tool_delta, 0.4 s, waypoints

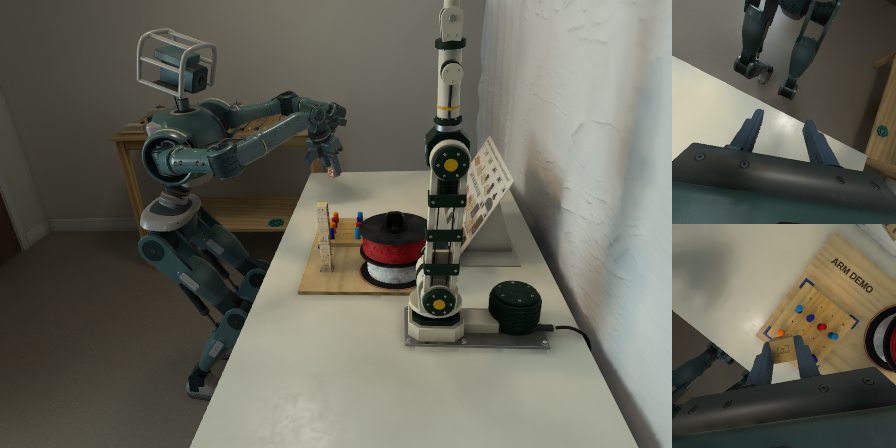R -43 560 1558, 24 94 23, 70 -1 -71, 28. L -147 633 1897, -56 82 -9, -16 0 99, 56. Base. Camera 786, -3 44 90, 100 6 0

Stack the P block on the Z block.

R433554433485499540472 L500500500500500500500 B500500500
